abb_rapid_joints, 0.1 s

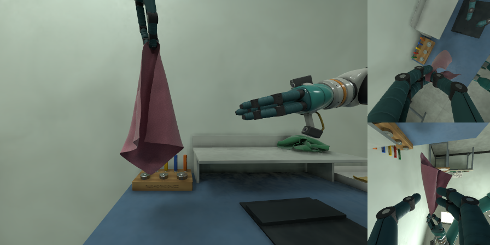R joints 51 74 -33 104 -31 47 22, 478 -142 1134, 18 96 -20, -98 18 -4, 31, tips 0 -25 145, 12 23 147, -12 23 147. L joints 140 51 -91 75 -64 89 -103, 510 80 1311, 37 -8 -93, -86 -40 -31, 0, tips 0 5 145, 12 -1 147, -12 -1 147. Torso joints 481. Base. Head 0 0. Camera 198 0 1108, 100 0 0, 0 -100 0
T_ROB_R: MoveAbsJ [50.8,74.2,-32.8,103.6,-31.3,46.8,21.5], vmax, fine, tool0;
T_ROB_R: g_MoveTo 30.7;
T_ROB_R: Set_thumb [0.0,-24.7,145.3];
T_ROB_R: Set_index [11.5,23.2,146.5];
T_ROB_R: Set_middle [-11.5,22.9,146.6];
T_ROB_L: MoveAbsJ [139.8,51.2,-91.1,75.2,-64.1,89.0,-103.4], vmax, fine, tool0;
T_ROB_L: g_MoveTo 0.0;
T_ROB_L: Set_thumb [0.0,5.2,145.4];
T_ROB_L: Set_index [11.5,-0.6,146.6];
T_ROB_L: Set_middle [-11.5,-1.5,147.2];
Set_torso [480.6];
Set_base [0.0,0.0,0.0];
Set_head [0.0,0.1];

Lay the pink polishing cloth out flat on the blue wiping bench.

T_ROB_R: MoveAbsJ [47.0,74.1,-31.2,106.5,-30.5,42.9,19.9], vmax, fine, tool0;
T_ROB_R: Set_thumb [0.0,-24.5,145.3];
T_ROB_R: Set_index [11.5,23.6,147.1];
T_ROB_R: Set_middle [-11.5,23.5,146.6];
T_ROB_L: MoveAbsJ [140.7,49.7,-92.3,74.1,-64.7,89.8,-98.1], vmax, fine, tool0;
T_ROB_L: Set_thumb [0.0,-10.6,137.0];
T_ROB_L: Set_index [11.5,11.8,140.1];
T_ROB_L: Set_middle [-11.5,11.7,140.5];
